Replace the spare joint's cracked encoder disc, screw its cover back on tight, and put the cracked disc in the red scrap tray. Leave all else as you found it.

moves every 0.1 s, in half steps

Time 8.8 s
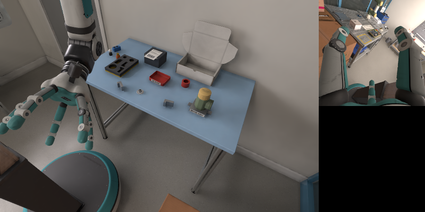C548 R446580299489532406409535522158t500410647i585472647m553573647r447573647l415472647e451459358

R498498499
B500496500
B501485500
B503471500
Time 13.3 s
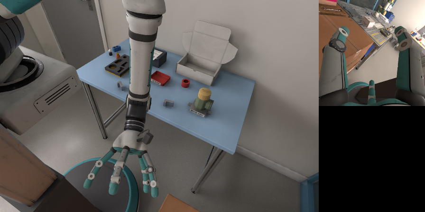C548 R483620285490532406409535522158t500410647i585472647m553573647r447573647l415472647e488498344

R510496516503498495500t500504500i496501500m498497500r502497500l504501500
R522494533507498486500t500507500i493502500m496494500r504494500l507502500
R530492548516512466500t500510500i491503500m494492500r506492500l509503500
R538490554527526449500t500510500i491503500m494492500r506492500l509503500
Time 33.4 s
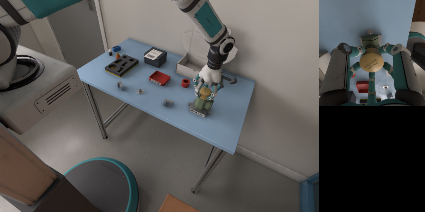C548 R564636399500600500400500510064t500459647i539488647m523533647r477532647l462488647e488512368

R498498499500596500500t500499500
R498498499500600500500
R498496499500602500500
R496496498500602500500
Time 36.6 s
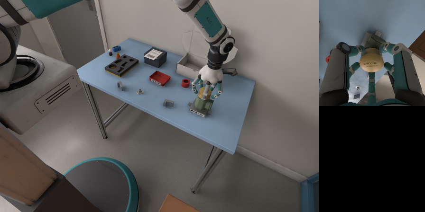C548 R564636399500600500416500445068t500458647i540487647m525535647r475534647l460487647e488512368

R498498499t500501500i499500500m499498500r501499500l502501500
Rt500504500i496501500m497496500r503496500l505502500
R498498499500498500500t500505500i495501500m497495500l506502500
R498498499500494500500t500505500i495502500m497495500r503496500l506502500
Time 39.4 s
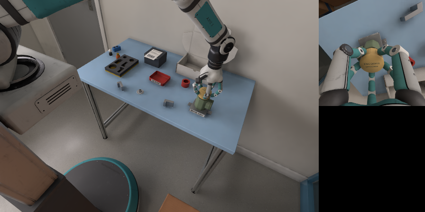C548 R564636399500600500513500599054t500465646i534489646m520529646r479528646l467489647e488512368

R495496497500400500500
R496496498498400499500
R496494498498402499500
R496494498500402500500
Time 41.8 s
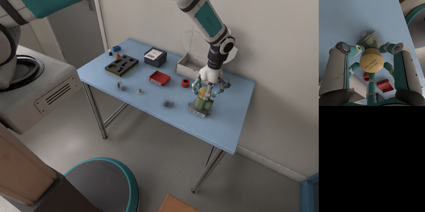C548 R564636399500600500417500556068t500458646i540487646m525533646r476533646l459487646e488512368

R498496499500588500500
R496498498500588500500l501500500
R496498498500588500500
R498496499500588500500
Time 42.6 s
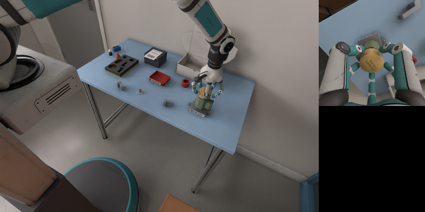C548 R564636399500600500535500594068t500457646i540487646m525534646r476534646l460487646e488512368

R496498498500536500500
R498496499500512500500
hold
hold
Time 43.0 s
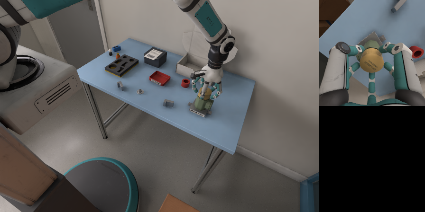C548 R564636399500600500550500587068t500457646i540487646m525534646r476534646l460487646e488512368

R496498498501498498500i499500500m499499500r500499500
R496498498501496498500t500504500i496501500m497496500r502497500l504501500
R498498499500492500500
R498498499500486500500i496502500m497496500r503497500l504501500
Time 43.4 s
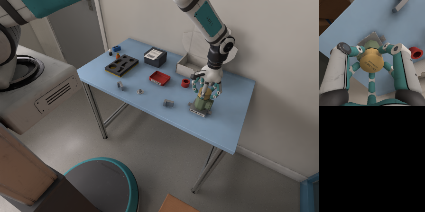C548 R564636399500600500547500588062t500460646i537488646m523531646r477532646l462488646e488512368

R498498499500466500500t500504500i496502500m497496500r503497500l504501500
R498496499500442500500i496502500m497496500r502497500
R496496498500426500500t500504500i496501500m501500500r502496500l504502500
R496498498500416500500t500501499i497500499m498496498r502497499
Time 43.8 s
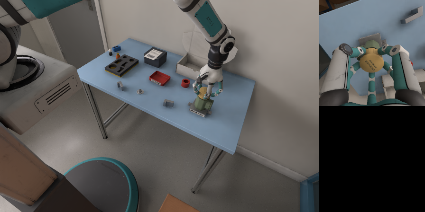C548 R564636399500600500509500600057t500463646i534489647m521529647r478529647l465488647e488512368

R496498498500412500500t500506497i490503496m493490495r507492496l510504496
R496498498498410499500t500511496i484505493m489484493r511486493l516506493
R498496499498410499500t500512496i483505493m489484493r512485493l518506493
R498494499500410500500r511486493l517506493
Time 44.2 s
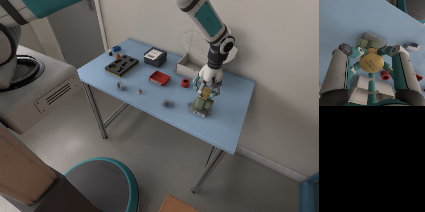C548 R564636399500600499444501583054t500464646i533490646m520528646r479528646l466488646e488512368

R496492498500410500500
R496492498500410500500
R498492499500410500500
R498490499500412500500
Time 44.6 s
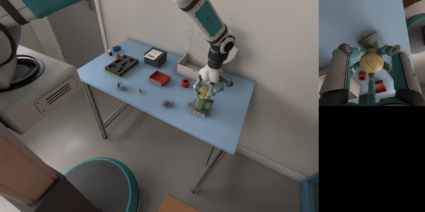C548 R564635399500600500404500528054t500464646i533490646m520528646r479528646l466488646e488512368

R496494498500422500500
R498498499500436500500
R498498499500462500500
hold
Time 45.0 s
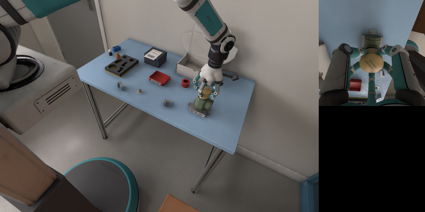C548 R564635399500600499402500481054t500464646i533490646m520528646r479528646l466489646e488512368

hold
hold
R496484500
R495470502
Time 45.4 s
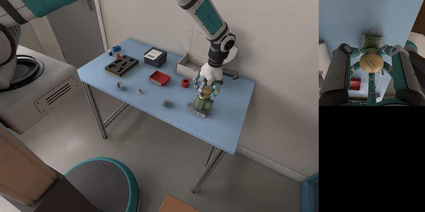C548 R564633399500600500402500481054t500464646i533490646m520528646r479528646l466489646e488511367

R486458511
R471454524500498500500
R450460545500494500500
R433472561500490500500i483504493m489486493r511487493
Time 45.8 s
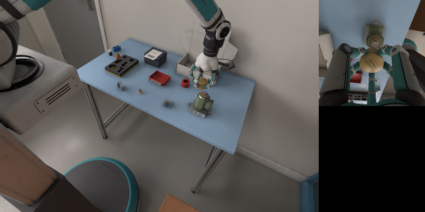C548 R556625406500600500403500478054t500464646i533490646m520528646r479528646l466489646e483503370

R423486567500488500500
R422498569500486500500
R423518567500486500500
R429536564502486501500
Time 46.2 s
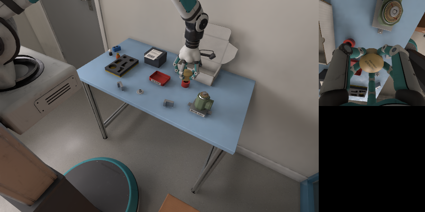C548 R540627422501600499405500467054t500464646i533489646m520527646r480528646l466489646e475497378

R443562550501486503500
R461578535500486500500
R478586518500488500500
R490580506502490501500
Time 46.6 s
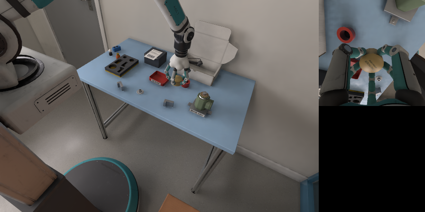C548 R532645429500600499409499458054t500464646i533489646m520527646r480528646l466489646e476507385

R496572500502492501500
R498562499
R498550499501498498500r511487494l518505493
R498540499
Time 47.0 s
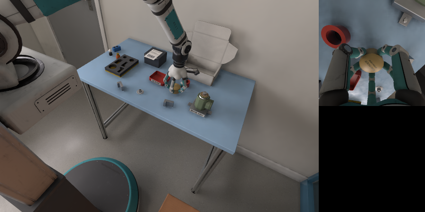C548 R532658429500600499411500455054t500464646i533489646m520527646r480528646l466489646e479518388

R498528499
R497518496
R499506497
hold
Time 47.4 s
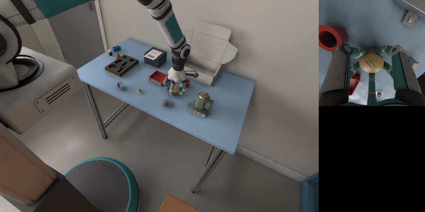C548 R532661429500600500411500455054t500464646i533489646m520528646r480528646l466489646e479521389

hold
R500500500500502500500t500506498i491502497m494493497r506493497l509502497
R500500500500504500500t500499500i499500500m500499500r500499500l501500500
Ri501500500m500501500r500501500l499500500
R499500497500500500500
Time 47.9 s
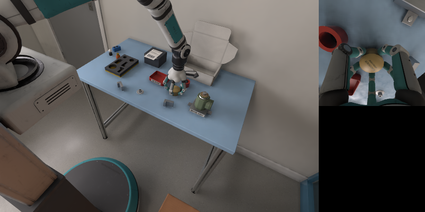C548 R532661429500600500410500457057t500463646i534489646m521529646r479529646l465488646e479521389

R499500497500498500500t500499500m500501500r500501500l499500500
R499498497500498500500i501499500r499501500
R498484499t500495500i505498500m503504500r497504500l495498500
R498466499t500491500i510496500m506508500r494508500l490497500
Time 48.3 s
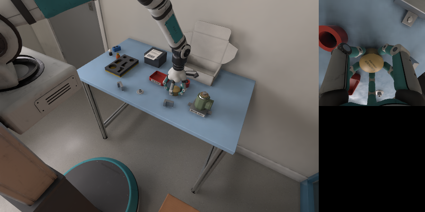C548 R532660429500600500410500456061t500461646i536488646m522530646r478531646l463488646e479520388

R498442499t500489500i512496500m508510500r493509500l489496500
R497424496500506500500t500489500i511496500m508510500r493509500l490497500
R502408496500514500500t500494500
R506402492500522500500
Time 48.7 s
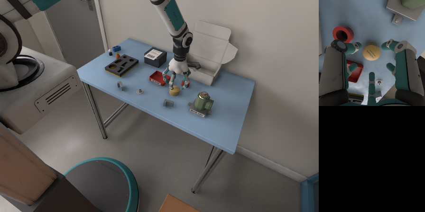C548 R532645429501600500408501460087t500448646i549484646m530541646r470541646l451484646e476508386

R518404480500526500500
R533412467499528502500
R550432451499528502500
R563454439500526500500
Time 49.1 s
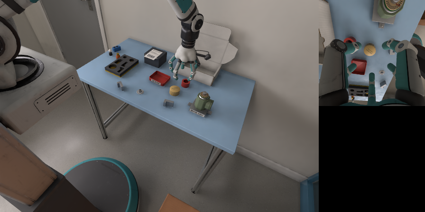C548 R540626422500600500402500480089t500448646i550483646m531543646r469542646l450484646e475497379

R570476434500526500500
R571492432500526500500
R563500437500524500500
R556502445500518500500
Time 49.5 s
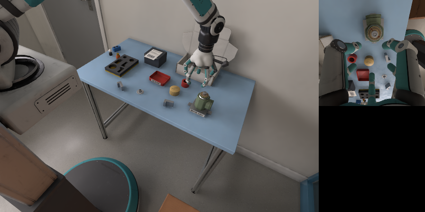C548 R555623407500600500400500500089t500448646i550483646m531543646r469542646l450484646e481500371

R544506455498512499500
R535508464
R523510475
R511510487
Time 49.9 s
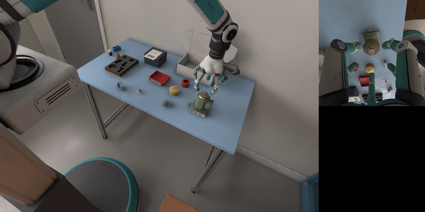C548 R563626399500600500400500505089t500448646i550483646m531543646r469542646l450484646e486505367

R503506495
hold
hold
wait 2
R498510499t500503500i497501500m498497500r502497500l503501500
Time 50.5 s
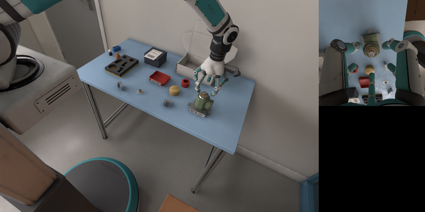C548 R564627399500600499400500505089t500448646i550483646m531543646r469542646l450484646e486506367

R498522499t500506500i494502500m496495500r504495500l506502500
R498528499t500509500i491503500m494492500r506492500l509503500
R500526500t500510500i490504500m493491500r506491500l511504500
R498524499t500511500i489504500m493491500r507491500l511504500
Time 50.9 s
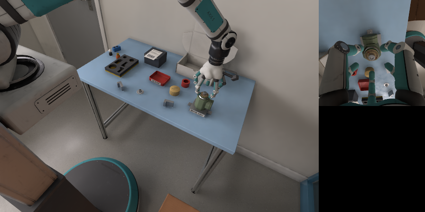C548 R564633399500600499400500505071t500457646i542486646m526535647r475535646l459487646e488510367

R496520498t500511500i490504500m493491500r507491500l511504500
R498514499t500510500i490503500m493491500r507491500l511503500
R498510499t500510500i489503500m493490500r507491500l511503500
Rt500510501i489503500m494491500r506491500l510503500
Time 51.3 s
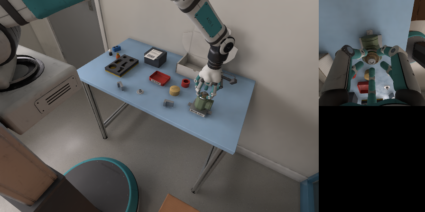C548 R564637399500600499400500505044t500470646i529490646m517524647r483524647l472491647e489513368

Rt500501500i497501499m498497499r502497499l503501499
Rt500506498i491503497m494492496r506492496l510503496
Rt500503500i498501500m498498500r501498500l502501500
Rt500501500i499500500m499499500r500499500l501500500
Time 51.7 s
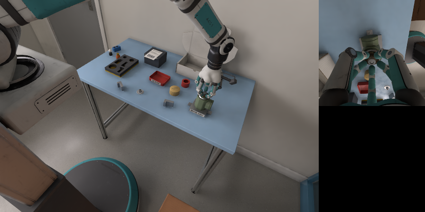C548 R564637399500600499400500505027t500477646i521493645m512517645r488517645l480493645e489513368

Rt500505498i494502497m496494497r504495497l506502497
Rt500501501i500500501m500499501r500500501l500500501
R496498498502502501500t500502501i499500502m499499502r500499502l501501502
R496498498502504501500t500502501i500500502m500500502r500500502
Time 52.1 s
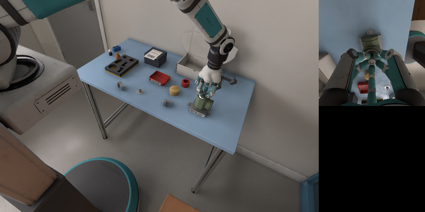C548 R564637399500600500400500506025t500479646i520493646m511516646r488516646l481494646e489513368

Rt500504501i497501501m498497501r502498501l503501501
Rt500504500i496502500m497496500r503497500l505501500
R497498501500498500500t500505500i496502500m497496500r503496500l505501500
Rt500502500i495502500r503496500
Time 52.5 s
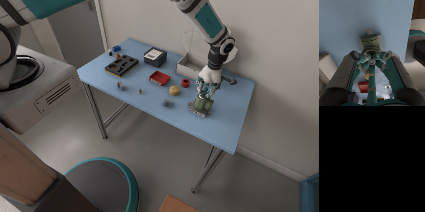C548 R564637399500600500400500506018t500483647i517495647m510513647r490514647l484495647e489513368

R498498499501498498500t500500499i495501500m499499499r500499500l500500499
R498496499t500505497i495501497m496494496r503495497l507502496
R498488499t500510495i489503493m492489493r507490493l514505493
R497476501t500514493i484506489m488484489r511485489l520507489
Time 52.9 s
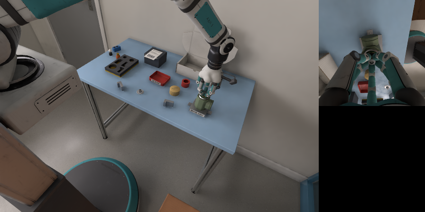C548 R564636399500600500400500505016t500484646i515495647m509513647r491513647l485495647e488512367

R495466502t500514493i483506489m488484488r511485489l519506489
R491460505t500513493
R481456515503502495500
R470456526506504487500
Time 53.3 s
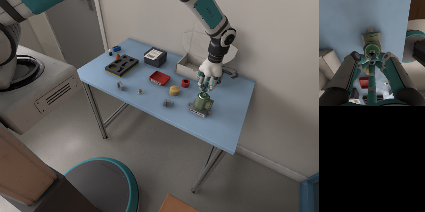C548 R563628401502600501400502506015t500485646i514496646m509512647r491513646l486495647e485505367

R461462535510508478500
R459472538517512470500
R457482539522514468500
R458488537524514469500
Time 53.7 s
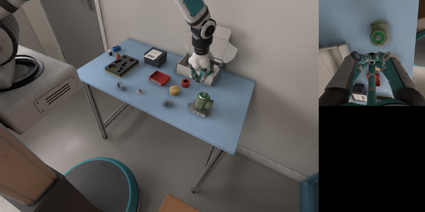C548 R555622409523597512404521516015t500485646i514496646m509512647r491513646l486495647e475490369

R458492537525512470500
R459494538527512471500
R459496540530512474500
R456500541532512475500
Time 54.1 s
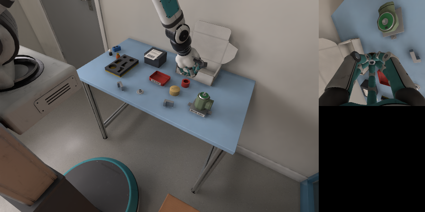C548 R547621419545585527412536531015t500485646i514496646m509513647r491513646l486495647e468484371

R451502547535512477500l518507488
R445502554538512485500
R440506564530512503500
R438508570518512522500
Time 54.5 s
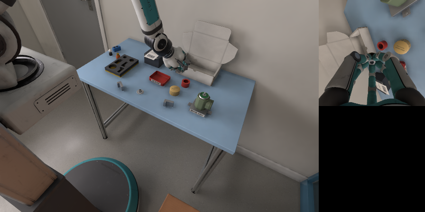C548 R535621431555572542419534548015t500485646i514496646m509513647r492513646l486495647e465485377

R446510561506512534500
R457508548493510539500
R464508543485510540500
R467510542482512538500m490483489r510484489
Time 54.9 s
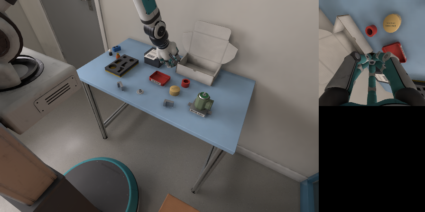C548 R525624444537586535418513556015t500485646i514495646m509513647r492513646l486495647e461485383

R465514541481512535500
R465518541480512533500
R469524536476512531500
R473530534475512530500
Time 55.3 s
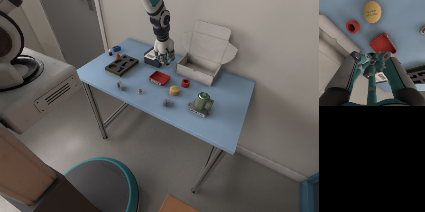C548 R517629452517597517422502563015t500485646i514495646m509512647r492513646l486495647e461493390

R474542532476512526500
R475552528478510523500i484507490m488483488l517507489
R482554518484506515500
R489550510
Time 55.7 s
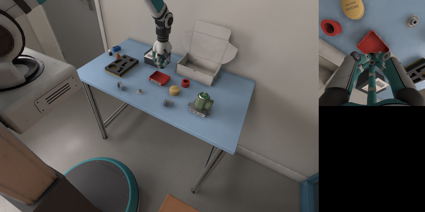C548 R512640458501600500427500568015t500485646i514496646m509512647r492513646l486495647e463509399

R494538504
R498524499500500500500
R499512497
hold
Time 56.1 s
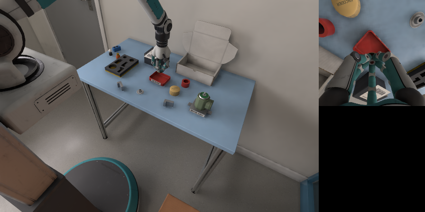C548 R511647459500600500427500568015t500485646i514496646m509512647r492513646l486495647e464514401

hold
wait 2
R501498498
R503498499
hold
